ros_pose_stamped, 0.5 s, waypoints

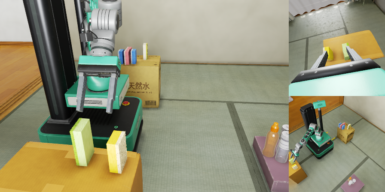R 253 -618 663, -1 -65 -76, -100 2 0, 72. Camera 472 -1168 995, -13 88 -46, 99 13 -3
pose: {position: {x: 0.2525, y: -0.6177, z: 0.6633}, orientation: {x: 0.656, y: -0.670, z: 0.245, w: 0.248}}
gripper: {position: 0.0723}

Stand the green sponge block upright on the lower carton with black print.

pose: {position: {x: 0.2109, y: -0.5949, z: 0.6647}, orientation: {x: 0.676, y: -0.689, z: 0.182, w: 0.186}}
